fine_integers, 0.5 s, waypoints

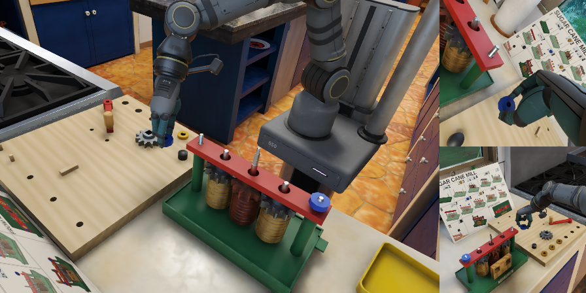R 542 -96 120, -1 0 -100, 89 46 0, 14, tips 11 21 104, 12 57 105, 5 37 53. Base. Camera 846 267 471, -63 -48 -61, -67 74 11
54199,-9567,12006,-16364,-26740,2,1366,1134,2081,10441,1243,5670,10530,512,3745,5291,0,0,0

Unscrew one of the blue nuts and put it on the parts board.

54199,-9567,7506,-17966,-25775,25,0,1277,3254,10149,1461,4481,10206,512,3750,5287,-10,31,0
